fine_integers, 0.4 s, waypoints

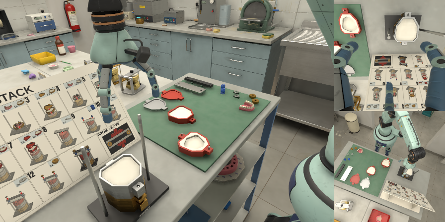R 411 356 253, 0 1 -100, 51 86 0, 136, tips 0 -76 146, 66 38 147, -66 38 147. Base. Camera 49 588 476, 59 -61 -53, -74 -67 -5
41136,35592,25318,-8209,-30254,-109,13630,0,-7631,14640,6603,3841,14696,-6552,3802,14687,0,0,0

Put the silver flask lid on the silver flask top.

49074,24732,19623,-8239,-30332,-49,13627,0,-7591,14656,6661,3859,14692,-6555,3815,14679,-20,1,-1
